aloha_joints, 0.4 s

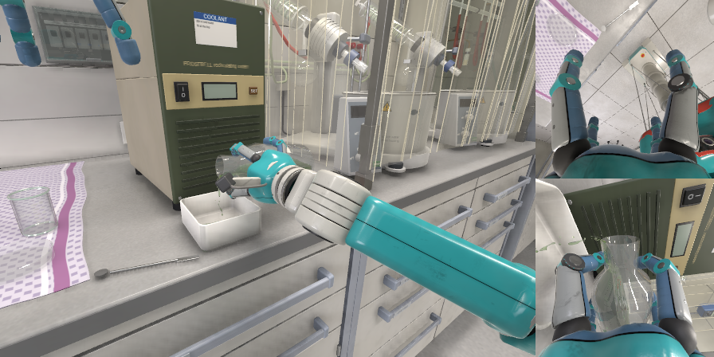R joints 9 24 -20 111 -35 -35 111, 564 -267 112, 100 0 0, 0 -81 58, 82, tips 0 -37 122, 25 0 123, 0 59 123, -67 0 120. L joints 107 26 -71 82 -73 96 -10, 419 -12 273, 0 0 -100, 0 -100 0, 126, tips 0 73 123, 73 0 123, 0 -73 123, -73 0 123. Torso joints 511. Camera 155 -51 246, 79 -51 -33, -54 -84 0
[1.861, 0.449, -1.242, 1.427, -1.270, 1.671, -0.180, 1.00, 0.000, 0.073, 0.123, 0.073, 0.000, 0.123, 0.000, -0.073, 0.123, -0.073, 0.000, 0.123, 0.162, 0.418, -0.356, 1.934, -0.608, -0.619, 1.938, 0.65, 0.000, -0.037, 0.122, 0.025, 0.000, 0.123, 0.000, 0.059, 0.123, -0.067, 0.000, 0.120, 0.511]

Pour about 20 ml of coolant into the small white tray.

[1.861, 0.451, -1.242, 1.430, -1.270, 1.671, -0.178, 1.00, 0.000, 0.073, 0.123, 0.073, 0.000, 0.123, 0.000, -0.073, 0.123, -0.073, 0.000, 0.123, 0.164, 0.423, -0.359, 1.938, -0.607, -0.625, 1.929, 0.54, 0.000, -0.016, 0.115, -0.016, 0.000, 0.098, 0.000, 0.010, 0.112, -0.011, 0.000, 0.113, 0.511]
